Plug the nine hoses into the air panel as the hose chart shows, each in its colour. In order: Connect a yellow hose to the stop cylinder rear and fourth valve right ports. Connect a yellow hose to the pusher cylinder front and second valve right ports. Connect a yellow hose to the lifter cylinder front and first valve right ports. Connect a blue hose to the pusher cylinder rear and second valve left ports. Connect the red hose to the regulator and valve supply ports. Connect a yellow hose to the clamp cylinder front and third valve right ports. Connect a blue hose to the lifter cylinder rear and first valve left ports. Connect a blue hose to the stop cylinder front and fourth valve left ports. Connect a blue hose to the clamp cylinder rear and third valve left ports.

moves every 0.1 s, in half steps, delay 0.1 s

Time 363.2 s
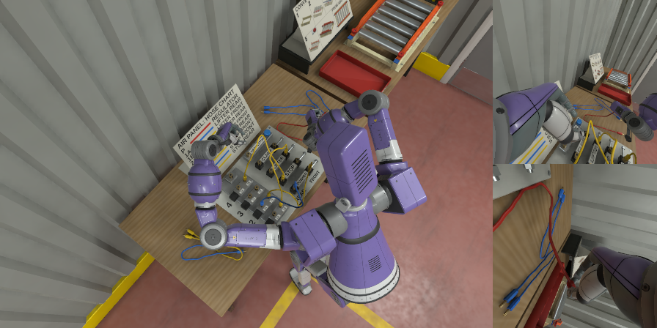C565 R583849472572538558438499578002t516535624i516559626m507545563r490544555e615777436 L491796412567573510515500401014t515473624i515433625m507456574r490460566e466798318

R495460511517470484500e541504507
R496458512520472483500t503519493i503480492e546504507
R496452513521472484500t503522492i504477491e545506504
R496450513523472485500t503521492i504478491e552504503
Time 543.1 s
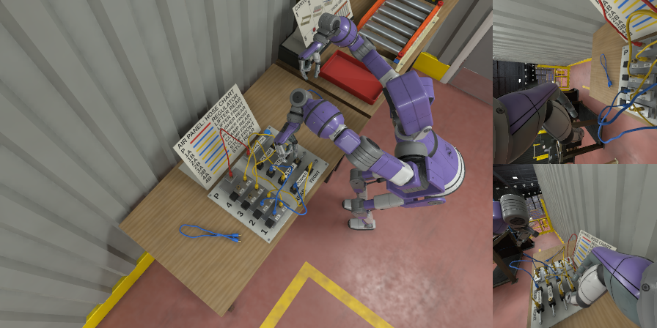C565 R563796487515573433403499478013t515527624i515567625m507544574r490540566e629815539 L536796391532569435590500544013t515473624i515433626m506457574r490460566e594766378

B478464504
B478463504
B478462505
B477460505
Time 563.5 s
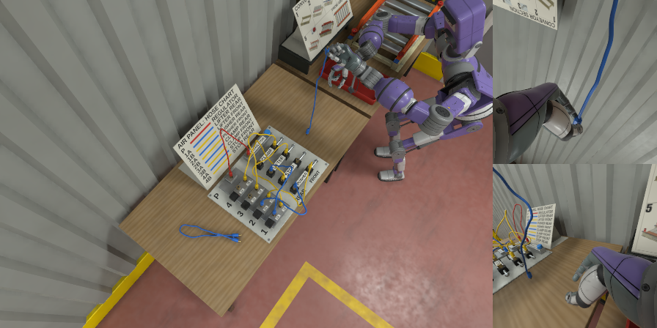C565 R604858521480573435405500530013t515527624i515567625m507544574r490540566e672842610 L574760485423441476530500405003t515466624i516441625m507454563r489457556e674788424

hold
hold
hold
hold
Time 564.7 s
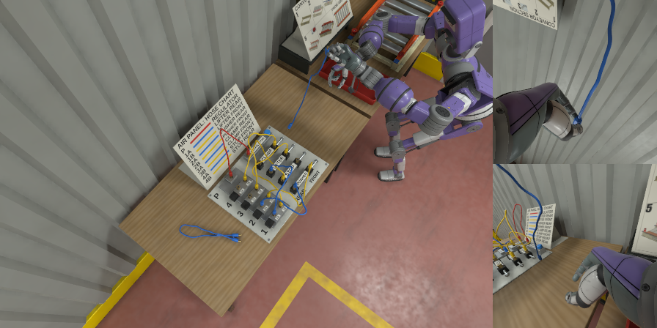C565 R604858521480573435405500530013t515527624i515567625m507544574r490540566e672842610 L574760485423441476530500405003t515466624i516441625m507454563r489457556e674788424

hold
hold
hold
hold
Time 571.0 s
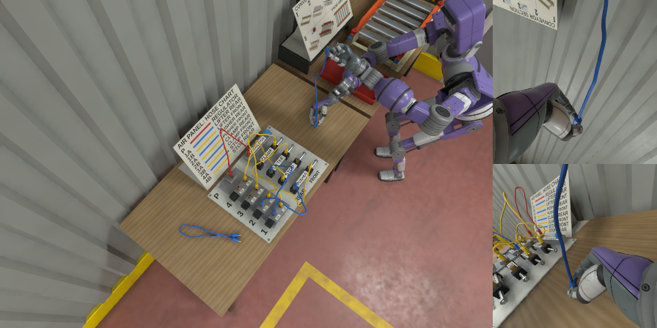C565 R580880479484560421405512529001t515536624i518559625m507544569r490540561e663850565 L574760485423441476530500405003t515466624i516441625m507454563r489457556e674788424

R503482499502500510500m500500497r500501497 L502506501502500492500
R502474501504500511500 L504508502504500487500
R503464504504500511500t504525489m500500497r500501498 L504510500507500481500e509492495
R504456506502498510500 L506512501508500475500e510494494
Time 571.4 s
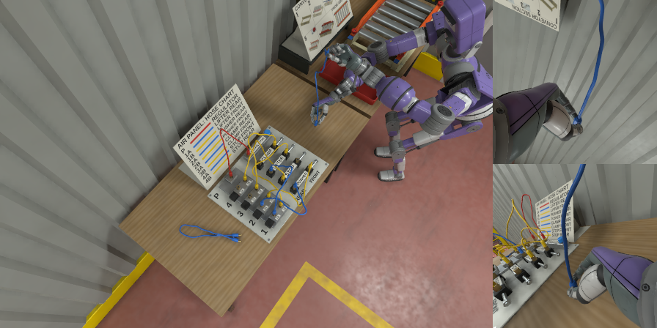C565 R580876479480560423404505529001t515536624i517559625m507544566r490541558e663850566 L574762485419447474530500405003t515466624i516441625m507454563r489457556e675787423

R509452509501494507500m500500497r500501498 L508514502510500471500e513486495
R513452515502492505500 L514512503511498468500t502483494i503516494e516474499
R518456522502490501500 L517512502512498466500e518470500
R522458527503486499500 L519510503513498464500e520468501
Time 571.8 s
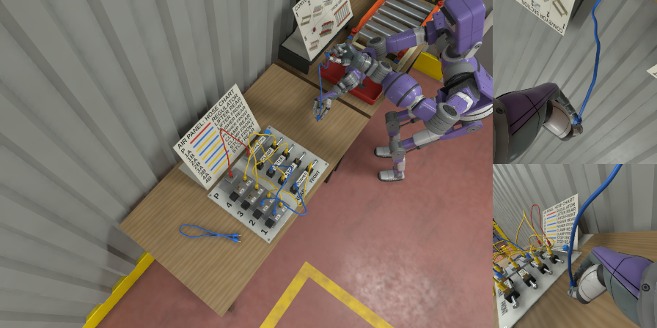C565 R582866482480560423403500525001t515536624i517559625m507544563r490542556e662848571 L576765485410467470531501405003t515466624i516441625m507454563r489457556e678784423

R526462528503484499500 L520512501513496464500t501480492i503519492e516472503
R525464530502484501500 L519510503511496463500t502477490i504522490e513478504
R526466533500484500500e498474553 L520510501512496461500t503474488i505525488e509484504
R526464533501482498500t505525489m500501500r500501500e499470551 L520510501514496462500t503471486i506528486e504488506
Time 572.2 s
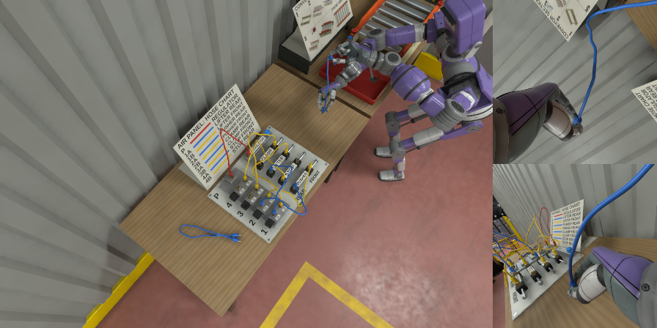C565 R588858488488561422401500515001t515536624i517559625m507544563r490542556e661844581 L580769485406494467534501406002t516465624i516441625m507454563r489457556e681779423

R526464533503482499500e503470548 L520510501514496462500t503468485i506531484e497494505
R527466531503482499500 L519510503514496462500t503472487i506528486e490502506
R527466531503484499500 L519510503514496462500t502477490i504524489e485508508
R527464531503484499500 L518510500515496465500t501483494i503517494m500500499r500499499e481510511
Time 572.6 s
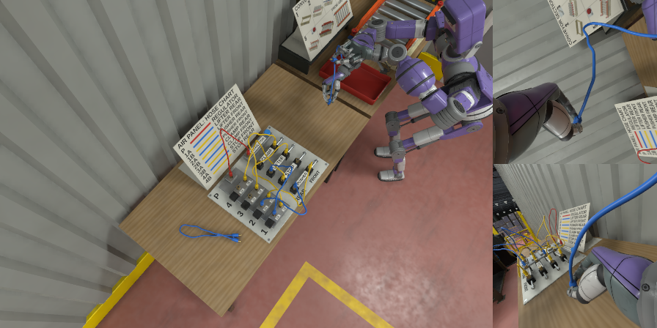C565 R594850495498562422400500502001t516536624i517559625m507545563r490543556e662838592 L584772485409523465536501407002t515465623i516441625m507454563r489457556e681778424

R526464533503482499500 L518510500515496465500t501486495i502514495e480512513
R526464533502482501500 L516510499515494465500e477514515
R526466533502482501500 L516512499516494463500e472516520
R527464531503484499500 L516510499516496463500e480508519
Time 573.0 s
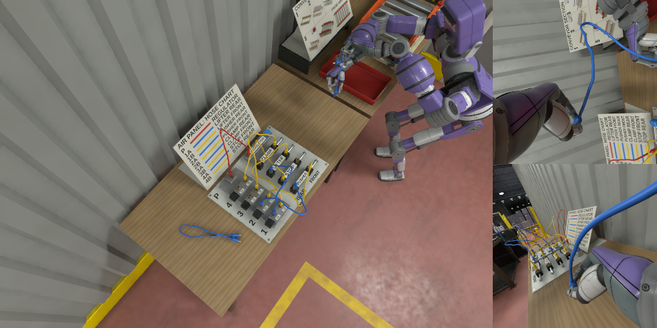C565 R601843502507564423400499490001t516536624i517559625m507545563r490543556e664833600 L588775485420549466540501408002t515465623i516441625m507454562r489456555e677780426

R527464531503484499500 L516512499516496463500
R527462531502482501500 L516510499517496466500
R527466531502482501500 L516510499517494466500
R527466531503484499500 L514510498515494465500
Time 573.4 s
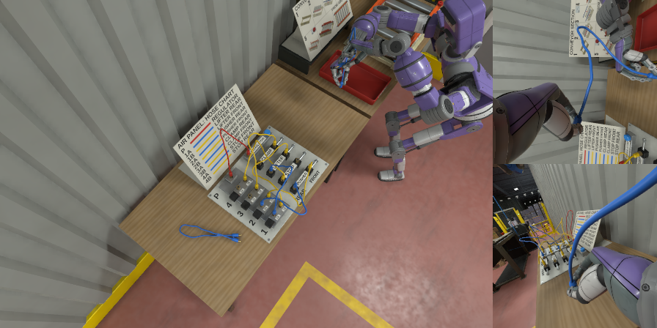C565 R607835508516565426402499478001t516536624i517559625m507545563r490543556e666829606 L592778485436571471542501409002t516465623i516441625m507454562r489456555e673781430

R526466533503484499500 L514510498517496466500
R526464533502482501500t505525489 L514512498517496466500
R527464531502482501500 L515514496517496466500
R527464531503484499500 L515514496519496467500
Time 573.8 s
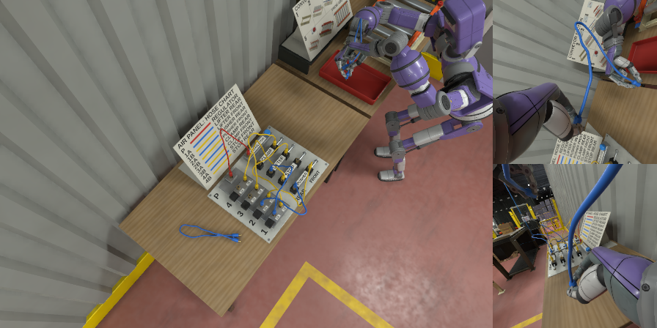C565 R613828515525566429406499466001t517536624i517559625m507545563r490543556e668827611 L596781485458588479546501411002t516465623i516441625m507454562r489456555e671780434

R528464529503484499500 L514512498519496467500
R527464531502482501500 L514512498520496465500
R527464531502482501500 L514514498518496464500
R527466531502484501500 L514516498517496466500
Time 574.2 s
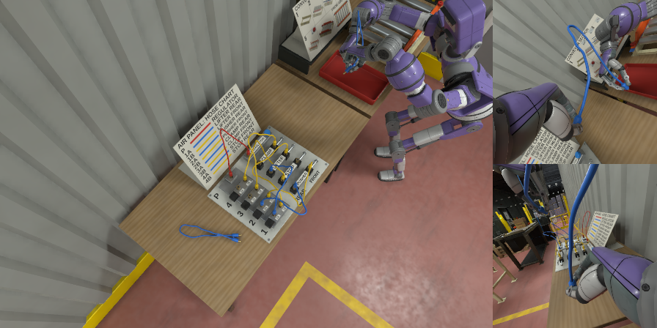C565 R619821522533567434410499455001t518536624i517559625m507545563r490543556e670824614 L600784485482598491548501412002t516465623i516441625m507454562r489456555e669781437

R527466531502484501500 L515516496519496467500t500487495m500500501r500501501
R527464531502482501500 L515516496519494467500e493508505
R528464529503482499500 L515516496519496467500e493508505
R527464531502484501500 L515514496520496468500e493512501
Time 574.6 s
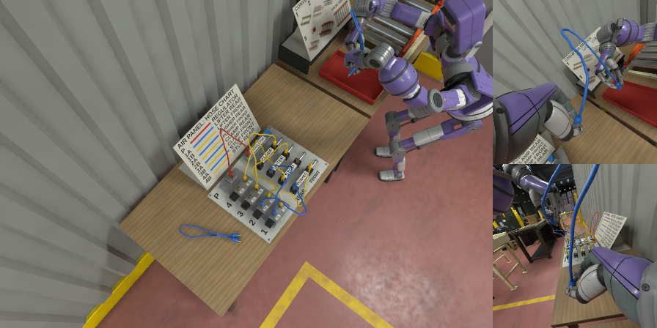C565 R625813529540569439417499445001t519536624i517559625m507545563r490543556e671821616 L605788485506600504552500414003t516465623i516441625m507455562r489457556e667782439

R527464531502484501500 L515516496520496468500
R527464531502484501500t501524489 L515518496521496466500
R527466531502482501500 L515520496523496467500
R527464531502482501500 L515520496522496469500
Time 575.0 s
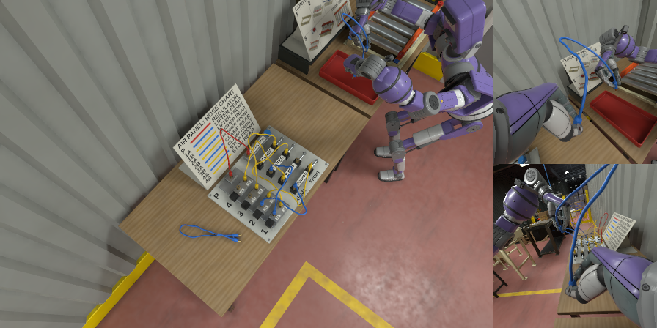C565 R631806535546570445423499436001t519536624i517559625m507545563r490543556e672818618 L609791485529594519554501416003t516465623i516441625m507455563r489457556e665786439

R528464529502484501500 L515518496520496468500
R527468527502484501500 L515516496520496469500
R522474524502486501500 L513514497517496475500
R515478519502490501500e504482504 L510512498512498479500
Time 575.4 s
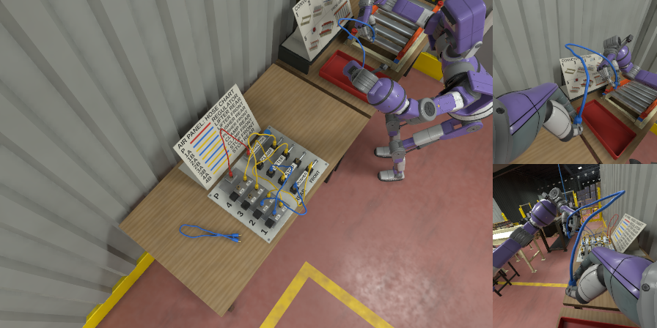C565 R637799542551571451431500427001t519536624i517559625m507545563r490543556e673815618 L613794485548581534557501418003t516465623i516441625m507455563r489457556e664792436

R513482513500492500500 L505510498510498485500
R509490509500494500500 L504506500507498490500
R503494504t500524490
hold
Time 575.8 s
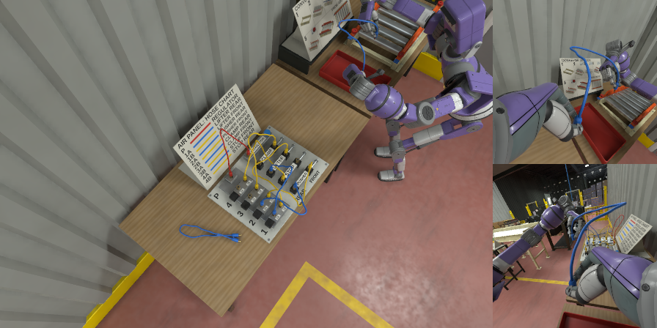C565 R640796545553571454435499424001t519536624i517559625m507545563r490543556e673812619 L614796485555574540558500419003t516465623i516441625m507455563r489457556e664796434

R500500500
hold
Lt499487496i503515494
hold
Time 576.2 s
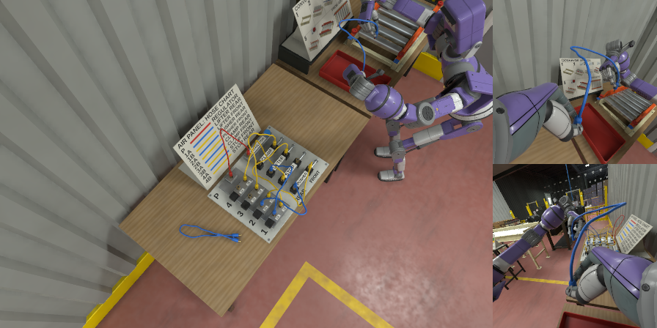C565 R640796545553571454435500424001t519536624i517559625m507545563r490543556e673812619 L614796485555574540558500419003t516465623i516441625m507455563r489457556e664797434

hold
hold
Lt501485495i502514495
hold
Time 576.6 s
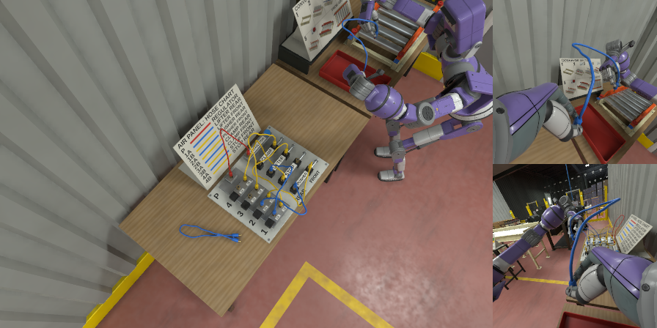C565 R640796545553571454435500424001t519536624i517559625m507545563r490543556e673812619 L614796485555574540558500419003t514467624i517442625m507454563r489457556e664797434

hold
Rt499524490i503475489
hold
hold
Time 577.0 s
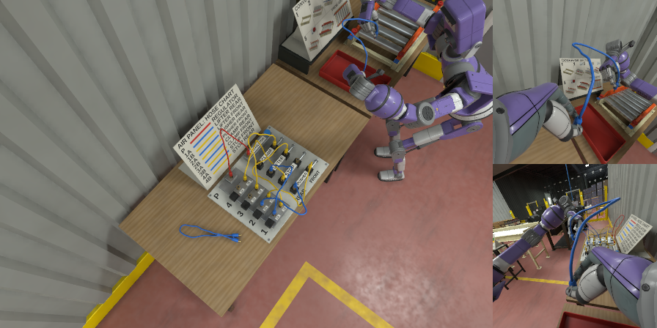C565 R640796545553571454435500424001t518536624i517559625m507545563r490543556e673812619 L614796485555574540558500419003t514466624i517442625m507454563r489457556e664796434

hold
hold
hold
hold
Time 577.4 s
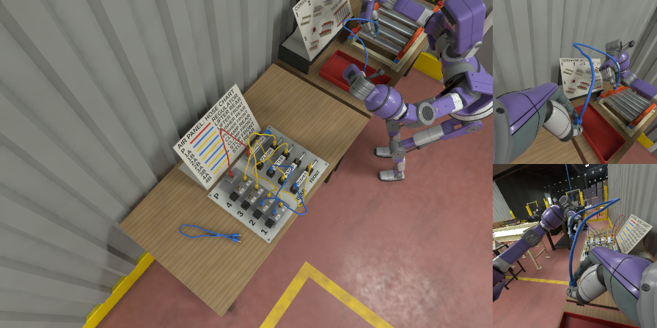C565 R640796545553571454435500424001t516536624i517560625m507545563r490543556e673812619 L614796485555574540558500419003t514466624i517442625m507454563r489457556e664796434

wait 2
Lt502485495
B500501500
B501503499
B502505498
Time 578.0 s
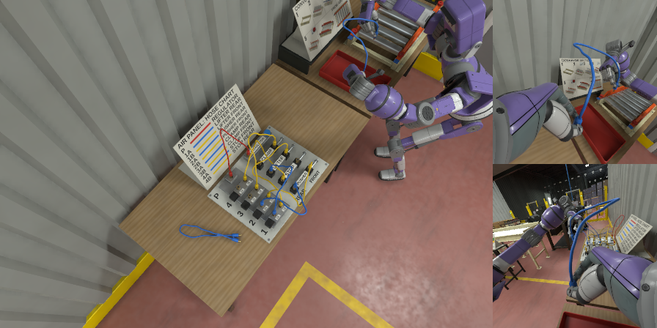C565 R640796545553571454435500424001t516536624i517560625m507545563r490543556e673812619 L614795485555574539558500419003t515466624i517442625m507454563r489457556e664796434

B503507498
B504509498
B504512497
Lt503485495i501513495 B505514496
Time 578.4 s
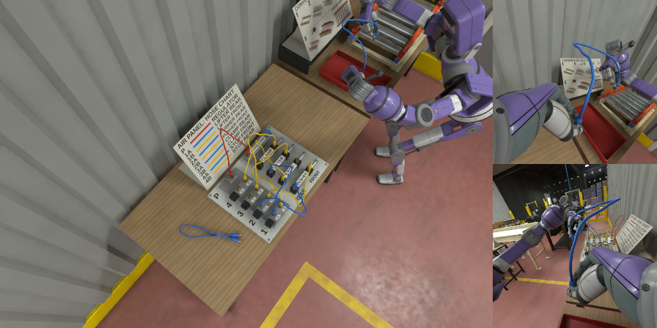C565 R638796543553571454435499424001t516536624i517560625m507545563r490543556e672812616 L613795483555574539558500418003t515466624i517442625m507454563r489457556e662796432

B506515495
R500500500t503524490i503475488 B507517495
B507519494
B508521494
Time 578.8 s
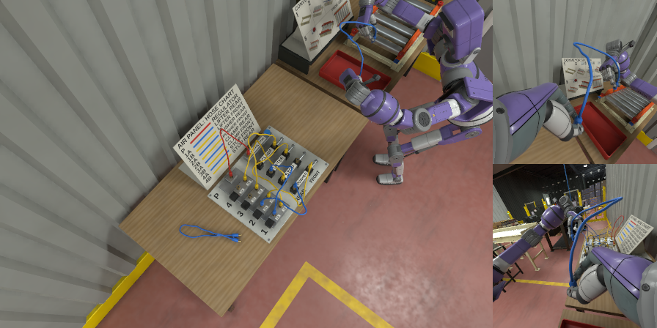C565 R636796538552571453434500425001t516536624i517560625m507545563r490543556e671812611 L610795479556574538557500418003t517466624i516442625m507454563r489457556e658796427

B509523493
B510525493
B510526492
B510527492
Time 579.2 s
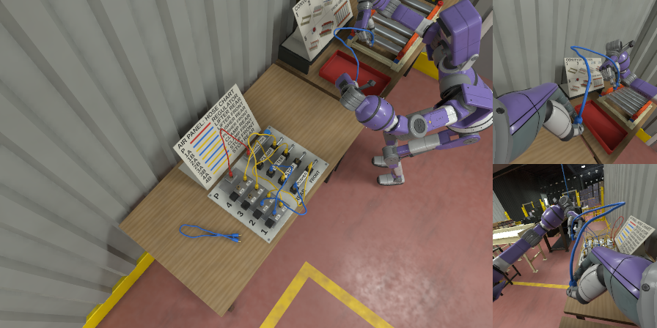C565 R632796531551571452432499426001t517536624i516559625m507545563r490543556e669812603 L605795472556574537555500416003t517466624i516442625m507454563r489457556e652796419

B511529492
Lt499485495 B512531491
B513533490
B513533490
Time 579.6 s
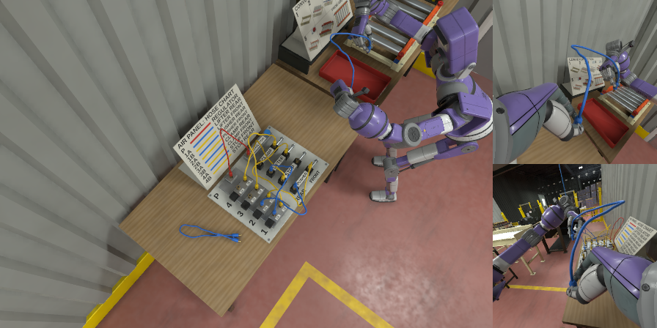C565 R628796522550571451430499428001t517536624i516559625m507545563r490543556e666812593 L599795464557574536553500415003t517466624i516442625m507454563r489457556e644796410

B513535490
B514536490
B514536489
B515537489
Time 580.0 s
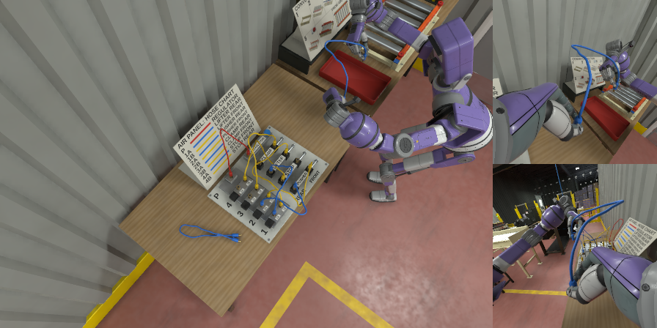C565 R621796511549571449428499430001t517536624i516559625m507545563r490543556e662812581 L591795454558574534550500414003t516466624i516442625m507454563r489457556e635796398

B515539488
B515540488
B516541488
B516541488
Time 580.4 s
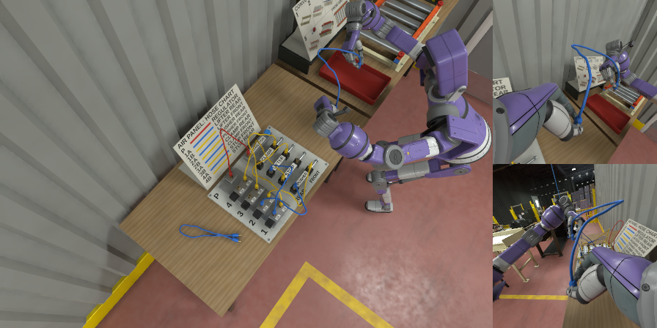C565 R614796499547571448426499433001t517536624i516559625m507545563r490543556e657812569 L581796443560574532547500412003t516466624i516442625m507454563r489457556e624796387

B516541488
B516541488
B517541488
B517541488
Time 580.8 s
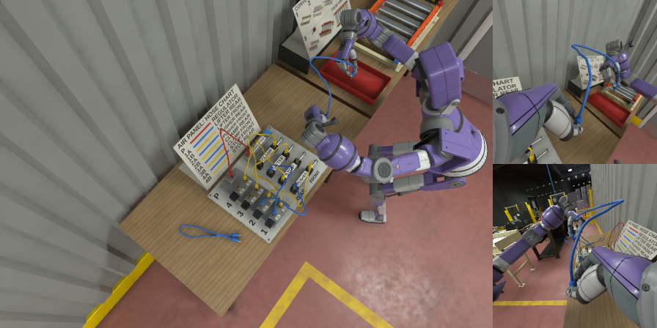C565 R606796487545571446424499435001t517536624i516559625m507545563r490543556e651812555 L571795432561574530544500410003t516466624i516442625m507454563r489457556e611796374

Rt501524490 B517543487
B516542488
B516541488
B516541488
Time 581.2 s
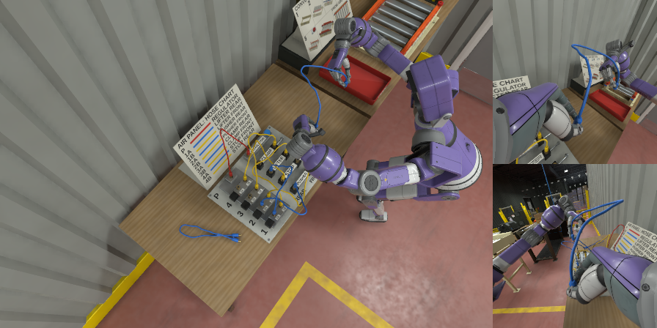C565 R597796475543571445421500438001t517536624i516559625m507545563r490543556e644812541 L560796421562574528541500409003t516466624i516442625m507454563r489457556e598796362

B516541488
B515540488
B515540488
B515539488
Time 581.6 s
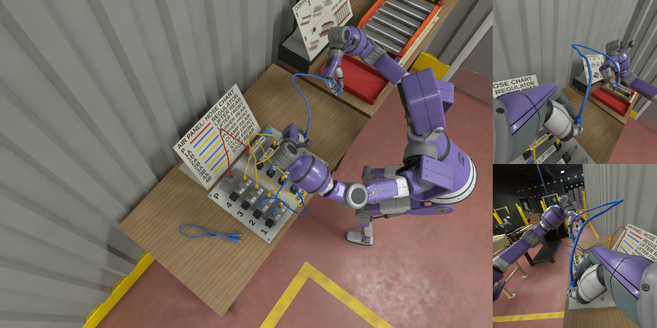C565 R588796463541571443419500441001t517536624i516559625m507545563r490543556e638812528 L549796411563574526538500407003t516466624i516442625m507454563r489457556e585796350

B515538489
B515537489
B514536489
B514536490
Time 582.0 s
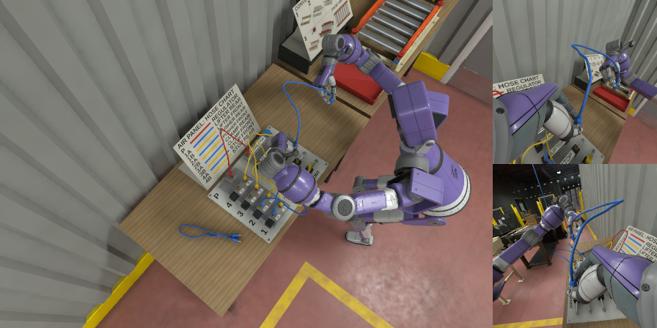C565 R579796453539571442417500444001t517536624i516559625m507545563r490543556e631812516 L539796402564574524535500406003t516466624i516442625m507454563r489457556e573796340

B513534490
B513533490
B512531491
B512530492
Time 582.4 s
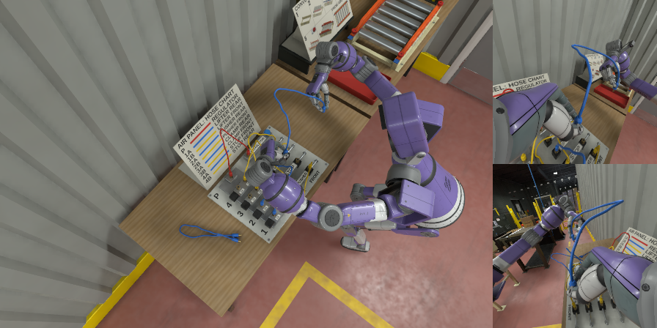C565 R571796444537571441416500446001t517536624i516559625m507545563r490543556e625812505 L529796395564574522532500405003t516466624i516442625m507454563r489457556e561796332

B511529492
B510527492
B510525492
B509523493
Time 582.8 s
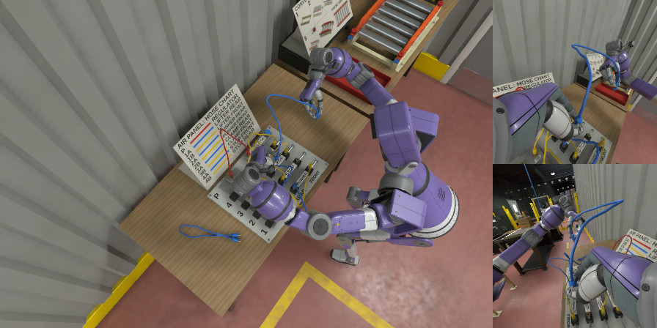C565 R564796437536571440414500448001t517536624i516559625m507545563r490543556e619812496 L521796388565574520529500404003t516466624i516442625m507454563r489457556e551796324

B508521494
B507519494
B507517495
B506515496
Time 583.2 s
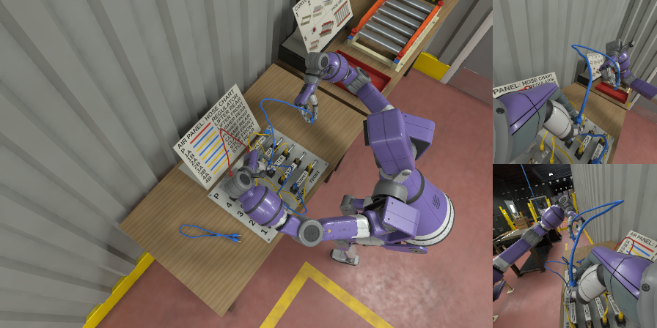C565 R558796431535571439413500450001t517536624i516559625m507545563r490543556e615812490 L514796384565574519527500404003t516466624i516442625m507454563r489457556e544796319

Lt499485495i503514495 B505514496
B504512496
B504510497
B503507498
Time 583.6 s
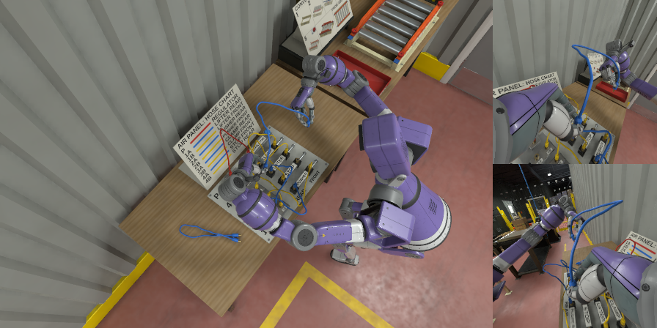C565 R555796428534571439413500451001t517536624i516559625m507545563r490543556e612812486 L510796381565574518526500404003t515466624i517441625m507454563r489457556e539796316

B502505499
hold
hold
hold
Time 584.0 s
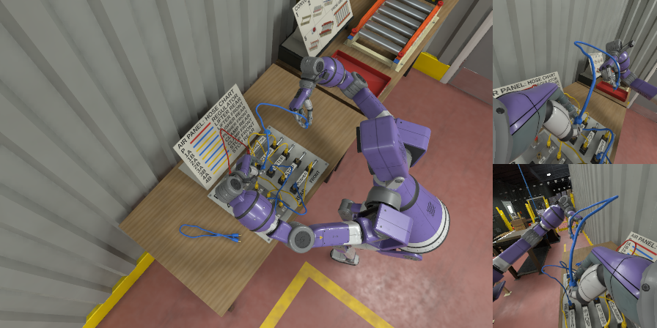C565 R553796427534571438413500451001t517536624i516559625m507545563r490543556e611812484 L508796379565574518526500403003t514466624i517441625m507454563r489457556e537796315

Lt502486495i501514495
hold
hold
hold
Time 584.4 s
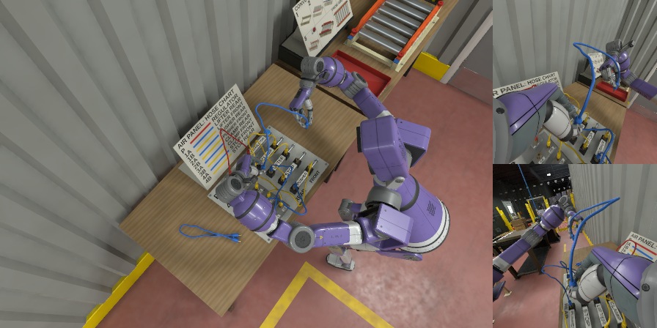C565 R553796427534571438413500451001t517536624i516559625m507545563r490543556e611812484 L509796380565574518526500403003t514466623i516441625m507454563r489457556e537796315

hold
hold
hold
Rt500523491i504474488
hold
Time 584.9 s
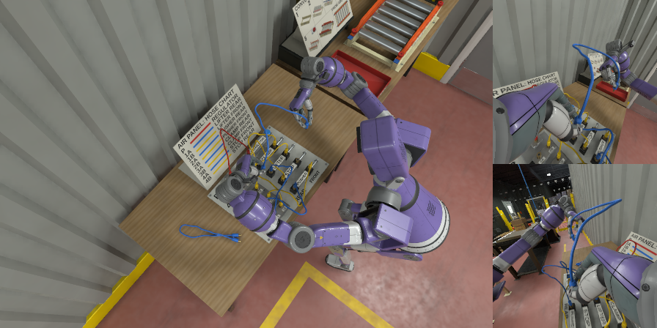C565 R553796427534571438413500451001t517536624i516559625m507545563r490543556e611812484 L509796379565574518526500403003t515466623i516441625m507454563r489457556e537796315

hold
R500510500500504500500 L495510502500498500500
R502522501500510500500t502525490i504476488 L489522504498494499500t502486496
R502540501499518502500 L479540507498488499500
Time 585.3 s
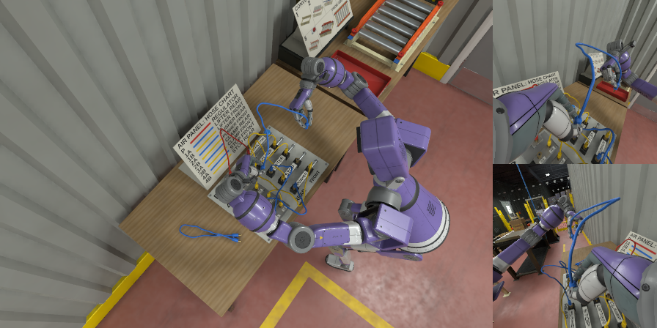C565 R553797427533571438412500453002t515535624i517558625m507545563r490543556e611812485 L508797380565574518527500404003t515466623i516441625m507454563r489457556e537797315

R502556501501526503500 L471558510499484497500
R504570500500530504500 L462572513497480496500
R504578500498534504500 L461578516496478498500
R504580500498536504500 L459580515496476498500
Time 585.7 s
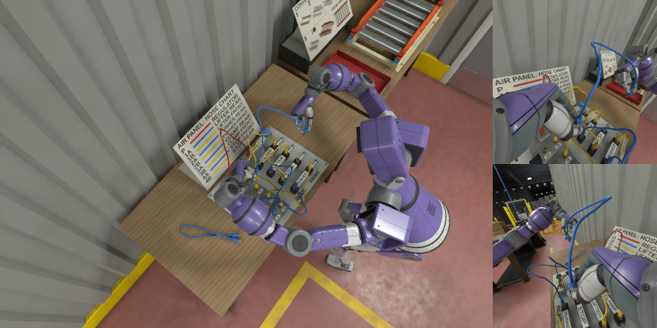C565 R553810426519572433404498471002t515535624i516558625m507545563r490543556e621819489 L501809382564573525538498408003t515466624i516441625m507454563r489457556e536803313

R504582500501538503500e580520519 L457584515496476498500t503482493i503518493e501532489
R505582498501536503500e573512514 L457584515496476498500t503479491i503521491
R504580500498536504500 L459580515496476498500t503476490i504524489
R504580500498536504500 L459582515497476496500t503473488i505527487
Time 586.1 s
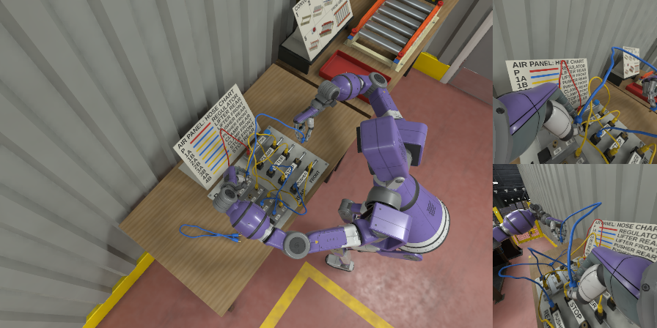C565 R553827426499572430400496497002t515535624i516558624m507545563r490543556e637824493 L492827386560573533554494416002t516465623i516441625m507454563r489457556e536810311

R505582498501534503500 L459582515497476496500t503474489
R505580498501530503500 L464580514498478499500t503473488i505527487
R504574497501526503500 L471574510497482501500t504471486i505530484
R503566499499518502500 L481568506498488499500t504469485i505531483e501524503
